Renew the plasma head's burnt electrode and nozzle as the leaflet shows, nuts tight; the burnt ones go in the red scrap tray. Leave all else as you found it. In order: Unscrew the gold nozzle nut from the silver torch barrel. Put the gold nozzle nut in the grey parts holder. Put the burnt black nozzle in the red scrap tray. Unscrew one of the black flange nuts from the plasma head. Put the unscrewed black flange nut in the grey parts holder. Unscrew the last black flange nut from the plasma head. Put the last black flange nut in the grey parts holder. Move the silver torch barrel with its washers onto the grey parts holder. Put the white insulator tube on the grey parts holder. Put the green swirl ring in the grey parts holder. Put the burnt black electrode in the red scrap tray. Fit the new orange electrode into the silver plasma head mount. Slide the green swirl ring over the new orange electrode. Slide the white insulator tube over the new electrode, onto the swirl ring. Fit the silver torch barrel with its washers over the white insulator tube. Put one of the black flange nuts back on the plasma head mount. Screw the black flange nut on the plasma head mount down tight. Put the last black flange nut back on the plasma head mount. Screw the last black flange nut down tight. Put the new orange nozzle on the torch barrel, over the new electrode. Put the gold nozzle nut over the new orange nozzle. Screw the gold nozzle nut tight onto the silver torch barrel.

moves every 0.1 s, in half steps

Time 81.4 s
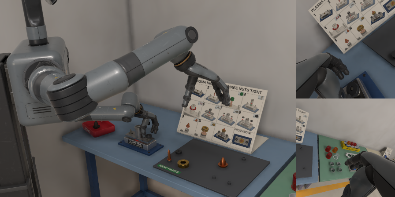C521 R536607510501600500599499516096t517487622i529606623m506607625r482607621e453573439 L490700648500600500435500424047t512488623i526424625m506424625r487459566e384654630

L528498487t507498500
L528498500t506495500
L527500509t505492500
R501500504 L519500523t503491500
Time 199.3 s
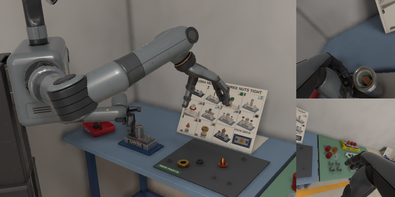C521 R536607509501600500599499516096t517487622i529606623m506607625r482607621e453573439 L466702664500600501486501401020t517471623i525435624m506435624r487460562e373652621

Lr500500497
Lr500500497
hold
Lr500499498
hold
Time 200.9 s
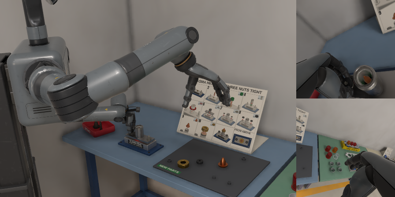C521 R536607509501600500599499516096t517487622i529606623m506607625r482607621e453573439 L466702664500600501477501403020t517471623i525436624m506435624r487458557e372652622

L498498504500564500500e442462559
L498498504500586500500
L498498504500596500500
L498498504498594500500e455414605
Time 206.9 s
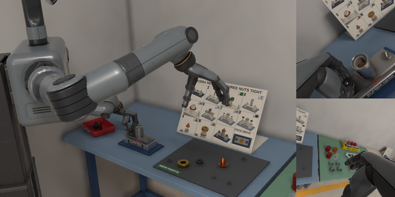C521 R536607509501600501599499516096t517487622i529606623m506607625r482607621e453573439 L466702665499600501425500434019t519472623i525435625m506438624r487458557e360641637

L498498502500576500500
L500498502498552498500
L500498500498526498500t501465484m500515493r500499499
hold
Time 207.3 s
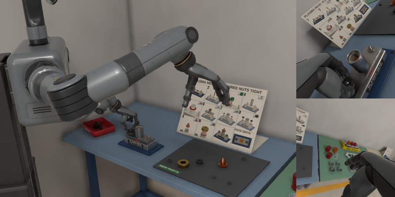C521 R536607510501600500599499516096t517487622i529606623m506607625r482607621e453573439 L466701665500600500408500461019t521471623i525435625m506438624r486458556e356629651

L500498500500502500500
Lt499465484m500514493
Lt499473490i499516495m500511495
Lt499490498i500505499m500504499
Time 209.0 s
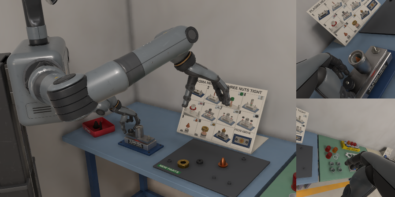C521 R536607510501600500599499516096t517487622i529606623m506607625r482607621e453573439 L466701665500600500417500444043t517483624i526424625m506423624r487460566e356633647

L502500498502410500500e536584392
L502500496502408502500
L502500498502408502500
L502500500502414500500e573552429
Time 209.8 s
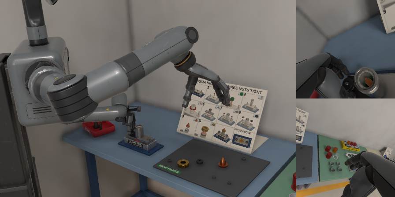C521 R536607510501600500599499516096t517487622i529606623m506607625r482607621e453573439 L466702664500600501487501401043t517483624i526424625m506423624r487460566e373653620

hold
hold
hold
hold
L500500500
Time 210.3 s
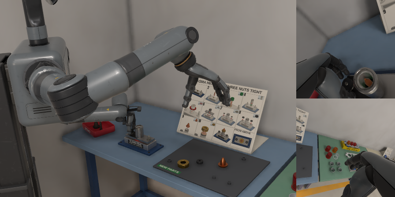C521 R536607509501600500599499516096t517487622i529606623m506607625r482607621e453573439 L466702664500600501487501401043t517483624i526424625m506423624r487460566e374653620

hold
hold
hold
Lt500495500i499507499m500505500
Lt500489500i499513499m500511500
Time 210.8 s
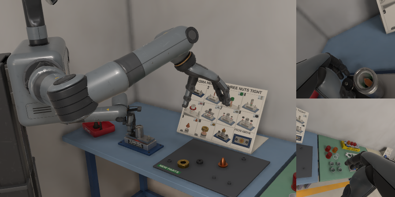C521 R536607509501600500599499516096t517487622i529606623m506607625r482607621e453573439 L466702664500600501487501401037t517480624i526428625m506426624r487460566e374653620

Lt500488500i499513499m500511500
Lt500489500i500505500m500511500
Lt500502500i500499500m500505500
Lt500499499i500501500m500499500
L500502500t501485496i499509498m500505498r500500499
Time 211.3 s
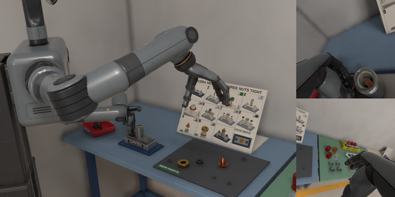C521 R536607509501600500599499516096t517487622i529606623m506607625r482607621e453573439 L466702664500600501487501401025t517475624i525434625m506435625r487460566e374653620

Lt502473491i499514496m500511495r500500497
L500500500500506500500t502476492
L500500500500518500500t503473491i499514495m500511495r500500497
L500500502500538500500i499515495r500500497
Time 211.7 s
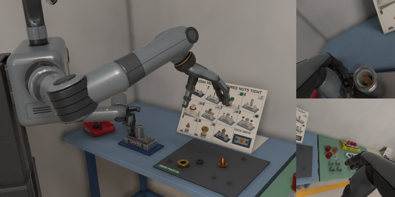C521 R536607509501600500599499516096t517487622i529606623m506607625r482607621e453573439 L466702664500600501481501402020t517472623i525435625m506436624r487459563e372652622

L500500502500562500500t504470488i499516494m500513494
L500500502500576500500t503466486i499518494m500514494r500500497e441452569
L500500502498578500500t502464484i498519493m500515493
L502500500498568500500t500465484r500499497
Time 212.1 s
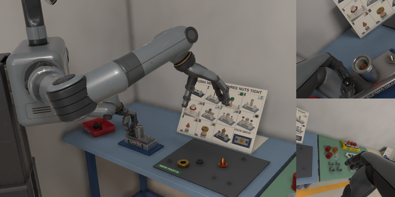C521 R536607509501600501599499516096t517487622i529606623m506607625r482607621e453573439 L466702665500600500435500424019t521471623i525435625m506438623r487459560e361643635

L502500500500550500500i498520492
L502498500500530498500t497466485r500499498
hold
L502498498500504500500
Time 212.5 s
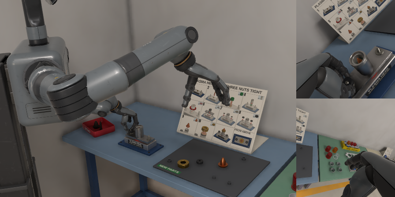C521 R536607510501600500599499516096t517487622i529606623m506607625r482607621e453573439 L466702665500600500419500442018t523471623i525435624m506439623r487458557e357637642

Lt495466485m500513494r500499499
hold
Lt497482494i499511497m500507497
Lt501500500i500500501m500501500r500501501
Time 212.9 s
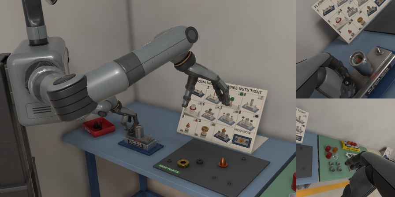C521 R536607510501600500599499516096t517487622i529606623m506607625r482607621e453573439 L466702665500600500419500442019t522471623i525435625m506438624r486457556e357637642

Lt501501500i500499500m500499500
L502500498t500501500i500499500m500499500
Lt499501499i500498499m500498499
Lt499501500i500497500m500498500
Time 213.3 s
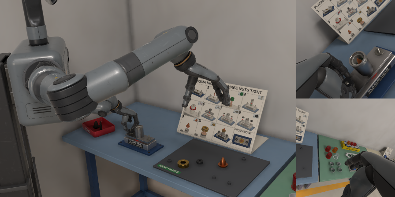C521 R536607510501600500599499516096t517487622i529606623m506607625r482607621e453573439 L466702665500600501418500442024t523474623i525433625m506436624r487458557e357637642

Lt497508500i501492500m500490500r500501503
Lt495510500i501492500m500487500r500501505
Lt495507500m500490500r500501506
Lm500496500r500500506
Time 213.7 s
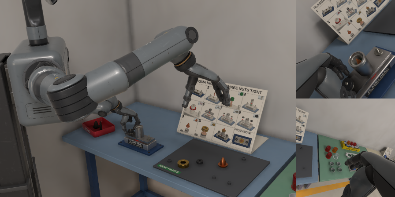C521 R536607509501600500599499516096t517487622i529606623m506607625r482607621e453573439 L466702664500600501418500443042t519483623i526424625m506424624r487460562e357637642

Lt499500500m500500501r500500504
Lt499499500
Lr500500501
hold
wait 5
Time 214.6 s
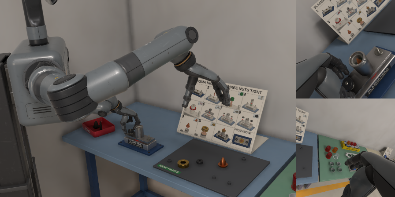C521 R536607510501600500599499516096t517487622i529606623m506607625r482607621e453573439 L466702665500600501418500443042t517482623i526424625m506424625r487460566e357637642

L498482500e497490512
L498462500
L500446500
L504438497
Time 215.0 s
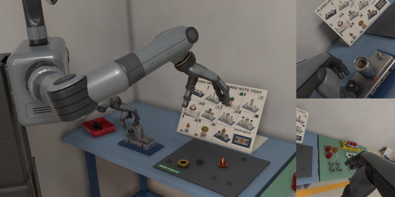C521 R536607510501600500599499516096t517487622i529606623m506607625r482607621e453573439 L466694665500600501418501443042t517482623i526424625m506424625r487460566e356634645

L522446483500498500500
L545462463500496500500
L567478446500494500500
L580488438500492502500
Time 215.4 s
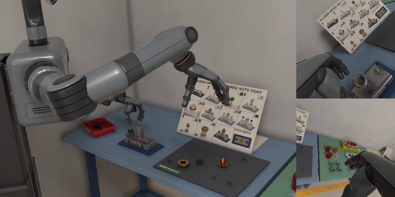C521 R536607510501600500599499516096t517487622i529606623m506607625r482607621e453573439 L475686657501600500420501440042t517482623i526424625m506424625r487460566e364639646

L585496432500492502500
L583500432500494500500e597542486
L583502432500494498500e597536482
L583504432500492500500e598532472
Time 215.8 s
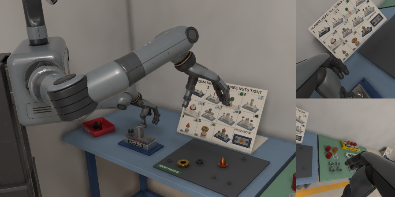C521 R536607509501600500599499516096t517487622i529606623m506607625r482607621e453573439 L494685642500600501423500436042t517482623i526424625m506424625r487460566e386650643

L581508434500492500500
L583510432500494498500
L583514432500494500500
L583516434498492500500
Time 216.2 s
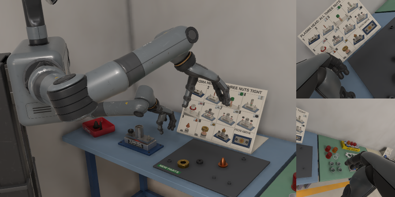C521 R536607509501600500599499516096t517487622i529606623m506607625r482607621e453573439 L512688627499600501427500431042t517482623i526424625m506424625r487460566e407654634

L581518434498492498500
L579522433500494498500e585488462
L579528433500494500500e593476479
L576534437500494500500e596464492
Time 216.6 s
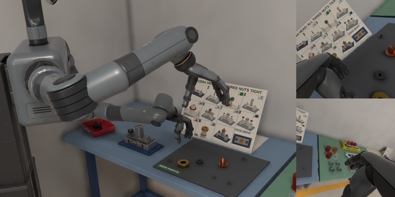C521 R536607509501600500599499516096t517487622i529606623m506607625r482607621e453573439 L530693612499600500431500428042t517482623i526424625m506424625r487460566e428651626

L572546442498494498500e592456491
L561554451498494498500e581454484
L538550470498494500500e553470478
L516538488e522488483
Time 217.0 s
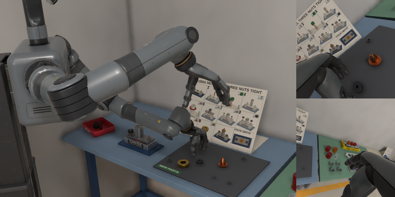C521 R536607509501600500599499516096t517487622i529606623m506607625r482607621e453573439 L543703602499600501435500424042t517482623i526424625m506424625r487460566e445642621

L502522498
L498508502
hold
hold
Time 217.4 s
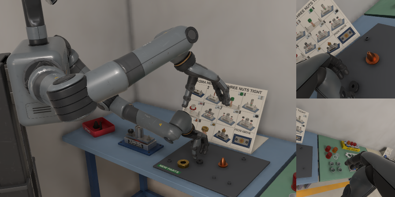C521 R536607510501600500599499516096t517487622i529606623m506607625r482607621e453573439 L543706602500600500435500424042t517482623i526424625m506424625r487460566e446642621

L500508500502500498500
L500518500
L500524498
L500526500
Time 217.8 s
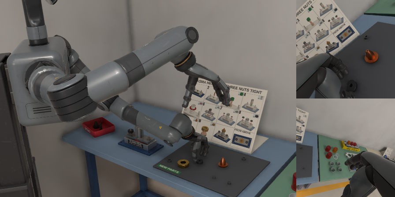C521 R536607509501600500599499516096t517487622i529606623m506607625r482607621e453573439 L544709601500600501435501424042t517482623i526424625m506424625r487460566e446642619

L500524502
L500520500
L500512500
hold
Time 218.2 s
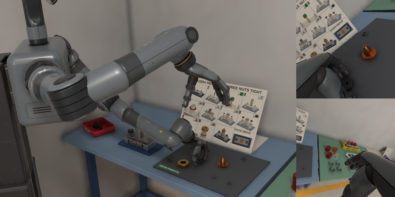C521 R536607510501600500599499516096t517487622i529606623m506607625r482607621e453573439 L544714602500600501435501424042t517482623i526424625m506424625r487460566e446642617

hold
Lt500498500i500503500m500503500
Lt500492500i499508500m500509500
Lt500489500i499512500m500513500
Lt500489500i499512500m500513500
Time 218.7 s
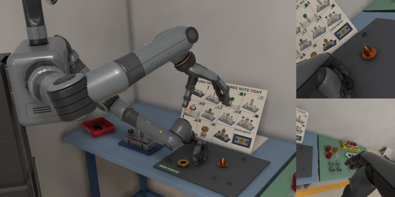C521 R536607510501600500599499516096t517487622i529606623m506607625r482607621e453573439 L544714602500600501435501424028t517476623i526431625m506432625r487460566e446642617

Lt500490500i499505500m500506499
Lt501500499i500502499m500501499
Lt501495498i500504498m500502498r500500499
Lt502491497i499507498m500505498r500500497
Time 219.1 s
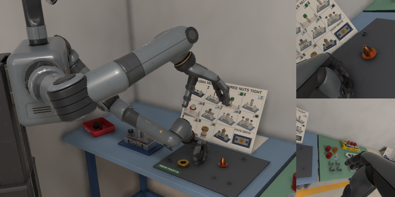C521 R536607509501600500599499516096t517487622i529606623m506607625r482607621e453573439 L544713602500600501435501424023t517475623i525434625m506436624r487460566e446642617

Lt501487497m500505498
Lr500500497
Lt501487497i499507498m500505498r500500497
Li499508498
